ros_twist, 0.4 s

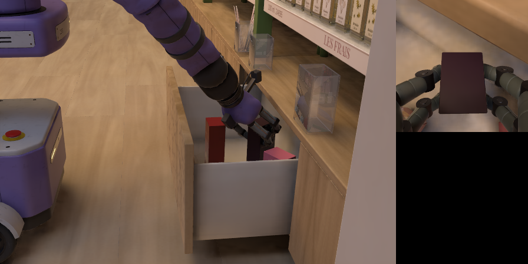R 619 -88 233, 57 36 -74, 58 -81 5, 34, tips 18 -25 145, 18 26 146, -18 24 145, -18 -26 146. Camera 337 -1068 675, 12 91 -40, 99 -13 1

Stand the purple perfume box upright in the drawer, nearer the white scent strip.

twist: {linear: {x: 0.005, y: 0.030, z: -0.001}, angular: {x: -0.06, y: 0.05, z: -0.33}}
gripper: {position: 0.020}
thumb: {thumb_x: 0.000, thumb_y: 0.000, thumb_z: 0.000}
index: {index_x: 0.000, index_y: 0.000, index_z: 0.000}
middle: {middle_x: 0.000, middle_y: 0.000, middle_z: 0.000}
ring: {ring_x: 0.000, ring_y: 0.000, ring_z: 0.000}
